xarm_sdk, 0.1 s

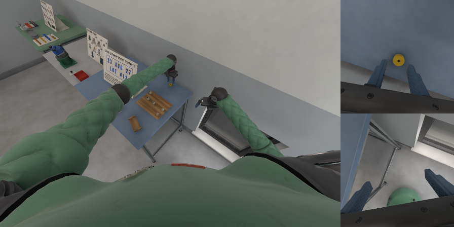R 583 -311 107, 28 8 -96, -18 -97 -14, 110. L 934 -99 56, 0 0 -100, 59 80 0, 42. Base. Camera 133 -14 798, 52 -5 -85, -10 -99 0
right.set_servo_cartesian([583.4, -310.8, 106.8, -171.9, -14.8, -12.4])
right.set_gripper_position(850)
left.set_servo_cartesian([934.2, -99.0, 56.0, 180.0, -0.3, 143.6])
left.set_gripper_position(327)
base.move(0.0, 0.0, 0.0)

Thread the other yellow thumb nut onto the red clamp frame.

right.set_servo_cartesian([583.3, -310.3, 106.9, -172.0, -14.8, -12.4])
left.set_servo_cartesian([934.7, -97.3, 55.2, 179.9, -0.2, 143.5])
